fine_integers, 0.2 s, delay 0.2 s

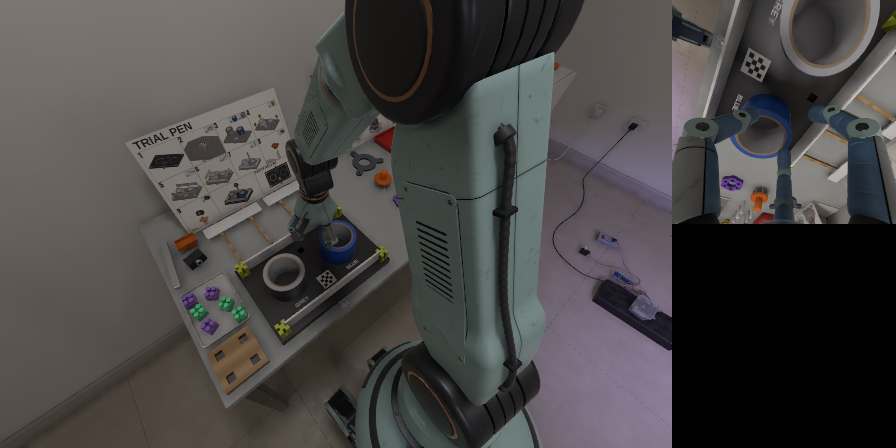R 369 -52 135, 1 0 -100, 100 0 1, 64, tips 0 -40 147, 34 20 146, -35 20 147. Base. Camera 31 163 711, 46 -38 -80, -63 -78 0
36922,-5207,13453,22174,22133,171,6373,0,-3968,14650,3442,2003,14643,-3459,2028,14676,0,0,0

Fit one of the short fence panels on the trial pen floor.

46856,-7974,14342,22051,22011,345,6386,0,-3977,14648,3450,2017,14636,-3466,2043,14669,-15,7,1
